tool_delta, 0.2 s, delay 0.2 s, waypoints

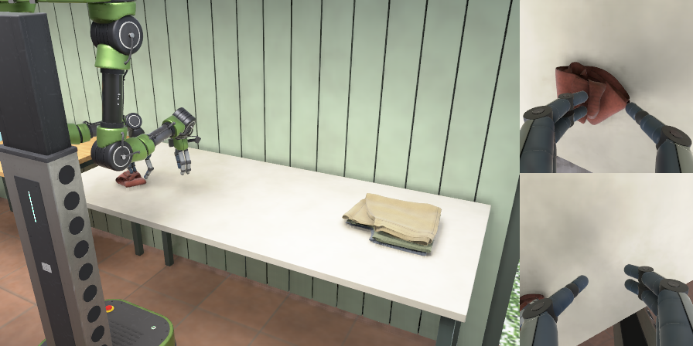R -332 720 1756, 0 100 0, 46 0 -89, 50, tips 0 -34 146, 12 33 147, -12 33 147. L -556 801 1909, -24 96 11, 88 26 -40, 53, tips 0 36 146, 12 -34 147, -12 -34 147. Base. Camera 856, -1 39 92, 100 2 0

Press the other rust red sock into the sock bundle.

R499500500500500500501t500501500i500500500m500500500 L501504498498500500515t500508500i500492500m500492500 B500501500
